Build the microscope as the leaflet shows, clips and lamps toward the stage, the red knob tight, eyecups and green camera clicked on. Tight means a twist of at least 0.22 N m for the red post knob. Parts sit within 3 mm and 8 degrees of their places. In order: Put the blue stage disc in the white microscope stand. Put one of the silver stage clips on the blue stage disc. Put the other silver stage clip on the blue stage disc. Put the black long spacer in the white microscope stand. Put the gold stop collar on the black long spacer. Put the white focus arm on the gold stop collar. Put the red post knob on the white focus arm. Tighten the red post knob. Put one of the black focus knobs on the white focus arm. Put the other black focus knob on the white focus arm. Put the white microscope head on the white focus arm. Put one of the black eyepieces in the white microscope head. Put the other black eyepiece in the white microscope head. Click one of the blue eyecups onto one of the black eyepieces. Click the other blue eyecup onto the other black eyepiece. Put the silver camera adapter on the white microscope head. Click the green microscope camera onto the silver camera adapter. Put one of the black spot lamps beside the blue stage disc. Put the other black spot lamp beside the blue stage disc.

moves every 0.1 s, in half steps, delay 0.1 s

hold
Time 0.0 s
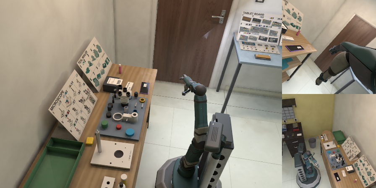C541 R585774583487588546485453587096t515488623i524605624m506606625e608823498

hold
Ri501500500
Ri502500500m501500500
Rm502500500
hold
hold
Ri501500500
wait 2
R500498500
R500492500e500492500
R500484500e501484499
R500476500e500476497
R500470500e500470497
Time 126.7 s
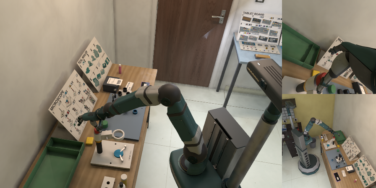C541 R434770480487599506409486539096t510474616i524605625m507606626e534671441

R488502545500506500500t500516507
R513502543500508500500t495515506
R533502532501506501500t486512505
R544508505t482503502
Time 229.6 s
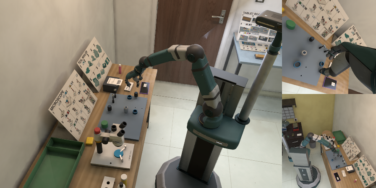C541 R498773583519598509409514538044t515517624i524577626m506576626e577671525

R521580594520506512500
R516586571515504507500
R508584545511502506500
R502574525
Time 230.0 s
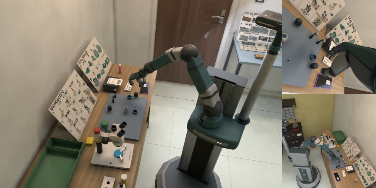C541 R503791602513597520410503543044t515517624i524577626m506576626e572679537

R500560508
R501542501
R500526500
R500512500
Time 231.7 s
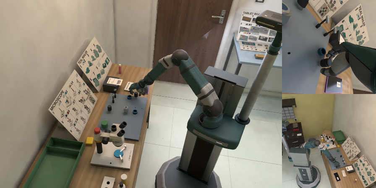C541 R503814606511597523410500543042t515518624i524575626m506575626e563693547

Rt500506500i500494500m500494500
Rt500506500i500494500m500494500
Rt500505500i500494500m500494500
Rt500501500i500494500m500497500
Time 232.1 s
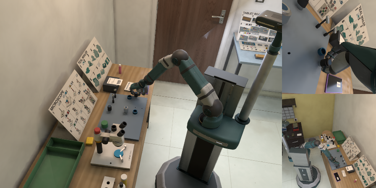C541 R503814606511597523410500543026t515525625i524566626m506566626e563693547

Rt500506498i500497499m500497498
Rt501514496i499495498m500495497
Rt502521494i499493497m500492496
Ri498491497
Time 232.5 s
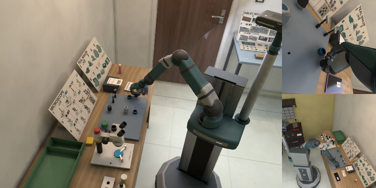C541 R503814606511597523410500543024t515526624i524565626m506565625e563693547

Rm499491497
R500496500
R500484500
R500472500
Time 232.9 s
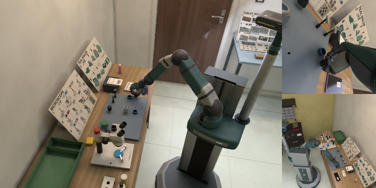C541 R503814606511597523410500543022t516527624i523565625m506564625e563692546

R501472499
R500480500
R500492500
hold
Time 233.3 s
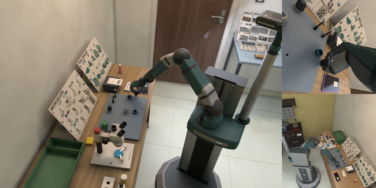C541 R503809606511597523410500543022t516527624i523565625m506564625e565689545

hold
R500460489503496500500
R498420475504494501500
R498402449507490504500
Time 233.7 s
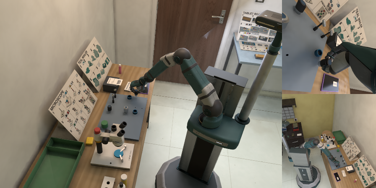C541 R503806605511596524409500542022t516527624i523565625m506564625e566687543

R495404426511484506500
R493412409514478506500t500518495
R490420398514476506500
R489426391513474504500
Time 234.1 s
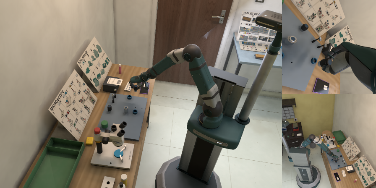C541 R502785590504594533405493531022t516527624i523565625m506564625e576673529

R486432388511472506500
R483436388511472506500
R482436387508472503500
R476434386506470500500
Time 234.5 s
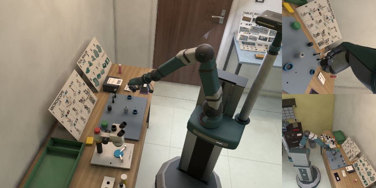C541 R499769567492591542401486510022t515527624i523565625m506564625e588664513

R472434388504470499500
R473436386503470497500
R476436384501470496500
R485440381501470499500
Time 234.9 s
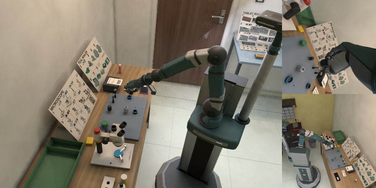C541 R494755544483589543402487488022t515527624i523565625m506564625e600660504

R493448375501470501500
R503454371501468504500
R509460371504468507500
R515466369503466511500
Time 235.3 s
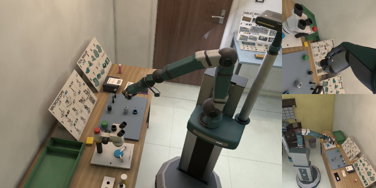C541 R493743519473587540407487466022t515527624i523565625m506564625e611659499

R519470367503466514500
R519476367504464516500
R518486369503464517500
R512498374501466516500
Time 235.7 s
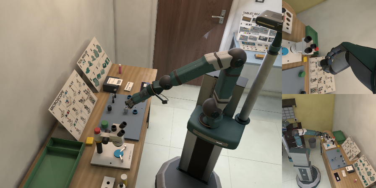C541 R496736492455582534420480443022t515527624i523565625m506564625e621660500

R506510386500470514500
R494530411498478513500
R484546438498486510500
R477552464
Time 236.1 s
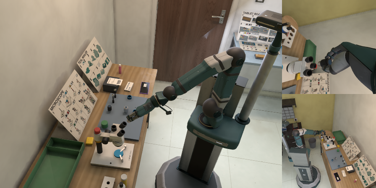C541 R497738469440576524437473427022t515527624i523565625m506564625e618660501

R475548485
R482534495499500501500
R490520498
R497510500500500500500
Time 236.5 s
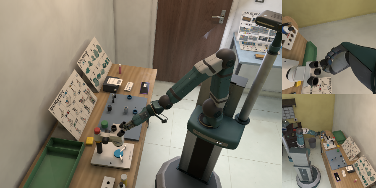C541 R492748465438575522439471426022t515527624i523565625m506564625e606660498

hold
hold
hold
R496508501497502500500
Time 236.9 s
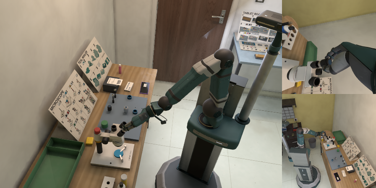C541 R491749465438575522439471426022t515527624i523565625m506564625e605660497

R490516501496504499500
R489516503496504499500
R491512503
hold
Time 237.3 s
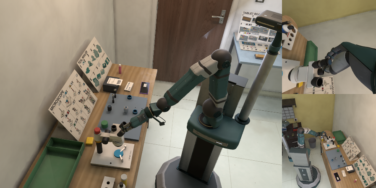C541 R489752465439576522437470428022t515527624i523565625m506564625e602660496

R499502499
hold
R500500500
R499502501
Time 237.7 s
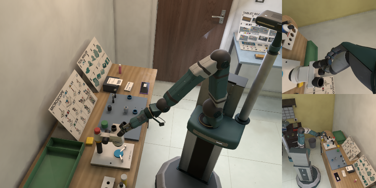C541 R489753465439576522437470428022t515527624i523565625m506565625e600660496

R493512501
R487522501499502501500
R490516501
R496504501
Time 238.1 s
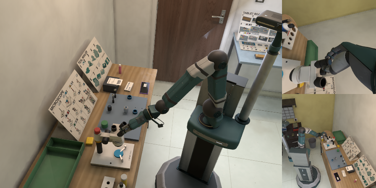C541 R487756466439576522437469429022t515527624i523565625m506564625e597661495

hold
hold
Rt500514496i499493498m500494497
R500498500t500505499i500498499m500498499
Rt500499500i500501500m500501500
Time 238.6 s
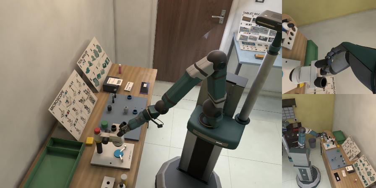C541 R487756466438576522437469429022t515527624i523565625m506565625e596661495

R503494500t500497500i500503500m500503500
R513478499t500495500i500505500m500505500
R520464497501498499500t500490500i500511500m500511500
R520466497t500493500i500508500m500508500
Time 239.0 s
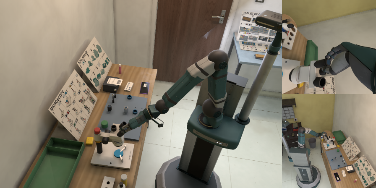C541 R489753466438576521437469429032t515523624i524569625m506569625e602660496

R513478499t500496500
R504490499
R501498499500500500500
Rt500501500
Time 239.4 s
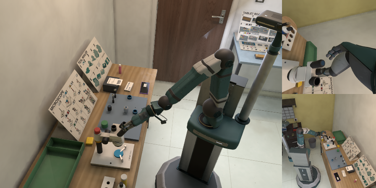C541 R491749465439576521437470428044t515517624i524576625m506576625e605660497

hold
R501496501t501500500
R513472510499504496500t500499500
R524446524494508491500
R522440554492518486500
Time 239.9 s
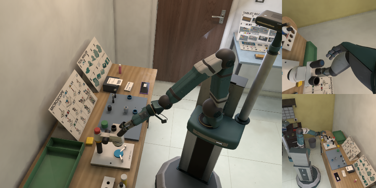C541 R493745467441578521436470430044t515517624i524576625m506576625e612659500

R507450585490528479500
R488474606489536477500
R473498618488540479500
R463522622490538481500m501501500
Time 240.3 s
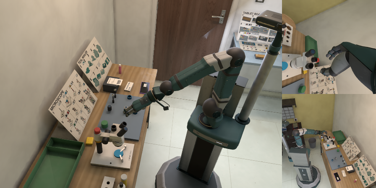C541 R495736482455586525421475445044t515517624i524576625m506576625e619660500

R457540620493534487500
R452552617493532490500
R450560612492530491500
R450564610493530493500
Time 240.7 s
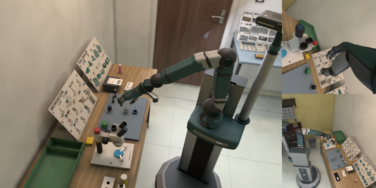C541 R487744506473592528407481469045t515517624i524576625m507577625e606660500

R449566608493528493500
R447566607490528493500
R447566607490528493500
R447568604487528493500
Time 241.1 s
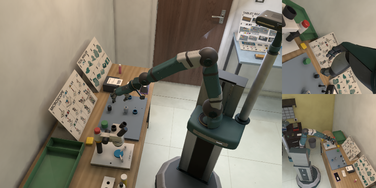C541 R476758528485595526401487491045t515517624i524576625m507577625e585664505

R449570602487528493500
R450574601487526493500
R452580597487526493500
R456586587487524496500
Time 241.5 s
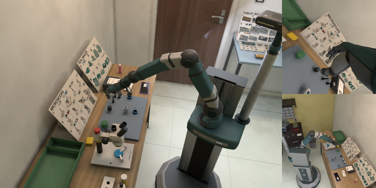C541 R465773549496598518401494513045t515517624i524576625m507577625e566674515

R462590576489520497500
R472588558492516497500
R482584539496510499500
R493572521
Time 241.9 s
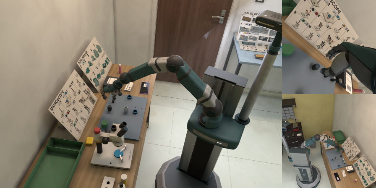C541 R456793565503600509404500529045t515517624i524576625m507577625e550693527

R498560507500502500500
R499540501
R500524500
R500510500
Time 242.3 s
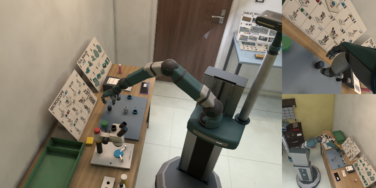C541 R455804567503600508405501530045t515517624i524576625m507577625e547698529

hold
hold
R500524500
R501544499
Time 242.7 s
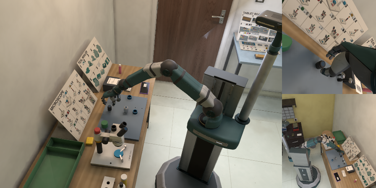C541 R455805567503600508405501530045t515517624i524576625m507577625e546698529

R500544500
R500532500
hold
R500504500
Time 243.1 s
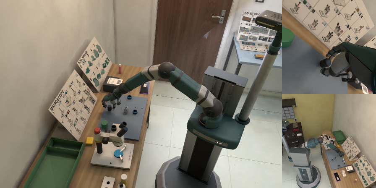C541 R456814567503600508405501530045t515517624i524576625m507577625e544703530

hold
hold
Rt500505500i500495500m500495500
hold
Rt500505500i500495500m500495500
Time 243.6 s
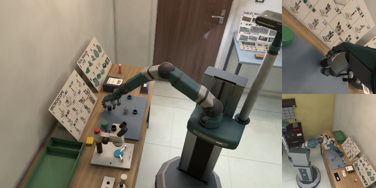C541 R456814567503600508405501530040t515519624i524574625m507574625e543704530

Rt500504500i500495500m500495500
Rt500504500i500495500m500495500
Rt500504500i500495500m500495500
Rt500504500i500495500m500495500
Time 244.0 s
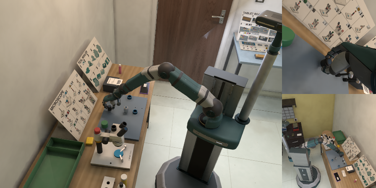C541 R456814567503600508405500530029t515524624i524567625m507568625e543704530

Rt500505500i500495500m500495500
Rt500501500i500499500m500499500
Rt501508498i499497499m499497498
R500498500t501515496i499494498m499494497
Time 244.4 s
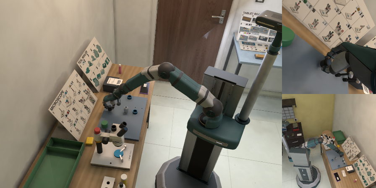C541 R456814567503600508405500530025t515525625i524565626m507565626e543704530

R500486500t502519494i499491497m499491496
R500472500m500492497
R500472500t501518495i498490497m500491497
R500480500i498490497
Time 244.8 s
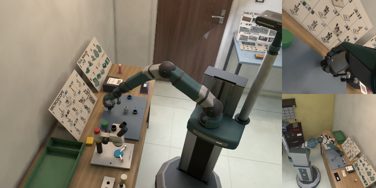C541 R455810567503600508405500530022t515528624i524565625m506565625e545701529

R500492500500500500500
hold
hold
R506462492501498501500
R512422480503496503500
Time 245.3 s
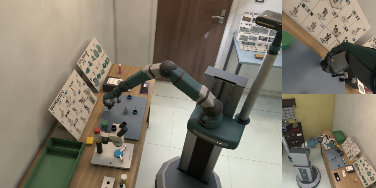C541 R456808567503600508405500530022t515527624i524565625m506565625e546698529

R520402461504494507500
R528400442506490509500
R534402431507488510500
R537408423508486511500
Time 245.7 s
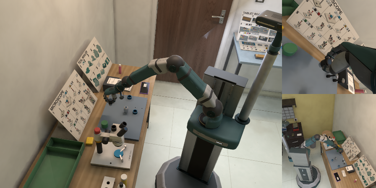C541 R459790559497599512403495526022t515527624i524565625m506565625e555686523

R539412417508484511500
R540416414508484511500
R537416414508482511500
R534412414507482510500
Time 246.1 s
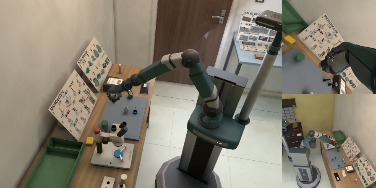C541 R467770542486597517402483514022t515527624i524565625m506565625e571671512

R531408417506482509500
R528408417507482507500
R531412414507480507500
R535418410507478507500
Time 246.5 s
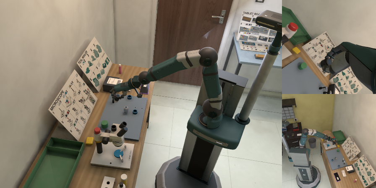C541 R474750525476595520403475499022t515527624i524565625m506565625e590662504

R545434403506478509500
R555452396504476510500
R562474395504474513500
R565490395505472514500
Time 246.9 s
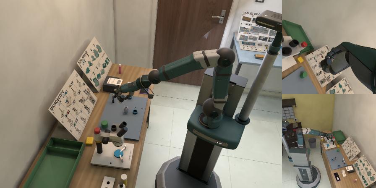C541 R486735503464591520408468479022t515527624i524565625m506565625e614659499

R558508402503474514500
R545524414501476513500
R524540435500482508500
R504550455500488506500
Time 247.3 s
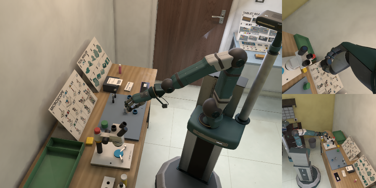C541 R496736486452586515416460463022t515527624i524565625m506565625e622660500

R488552476
R480546491
R483532497
R489518500
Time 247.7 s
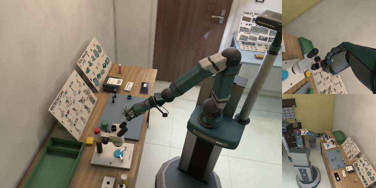C541 R494748480449585513419458459022t515527624i524565625m506565625e611659499

R496508501499500501500
R500502500
hold
hold
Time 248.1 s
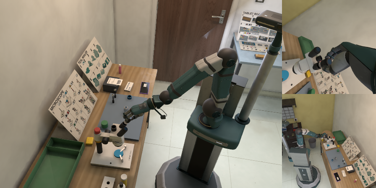C541 R493749480449585513419457459022t515527624i524564625m506565625e609659499

R496508501500500500500
R491516503
R490516501
R493512501
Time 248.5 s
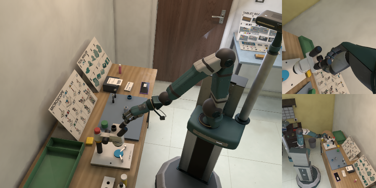C541 R492752480449585513419458460022t515527624i524565625m506565625e607660499

R496506501
hold
R500500500500500500500
hold
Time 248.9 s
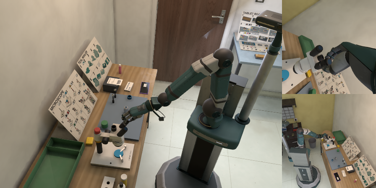C541 R491753480449585513419457460022t515527624i524564625m506565625e604660498

R500502500
R493512501
R487522501
R490516501499502501500
